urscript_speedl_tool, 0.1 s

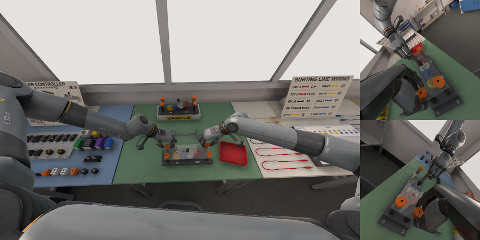R 154 606 311, 1 100 -1, -100 2 6, 20, tips 16 28 123, 25 66 125, 6 64 124, -13 40 61. L -72 606 303, 0 100 1, -99 0 -12, 30, tips 17 -23 123, 26 -69 124, 6 -69 124, -13 -42 58. Base. Camera 1506, 0 78 63, 100 0 0

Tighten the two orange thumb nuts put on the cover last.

speedl(in_tool([0.007, 0.007, -0.001, -0.02, 0.02, 1.62]), a=5) # right
rq_move(240) # right
set_thumb([0.000, 0.000, 0.000]) # right
set_index([0.000, 0.000, 0.000]) # right
set_middle([0.000, 0.000, 0.000]) # right
set_ring([0.000, 0.000, 0.000]) # right
speedl(in_tool([0.000, 0.000, 0.000, 0.01, -0.02, -1.62]), a=5) # left
rq_move(172) # left
set_thumb([0.000, 0.000, 0.000]) # left
set_index([0.000, 0.000, 0.000]) # left
set_middle([0.000, 0.000, 0.000]) # left
set_ring([0.001, 0.005, 0.013]) # left
set_base([0.000, 0.000, 0.00])
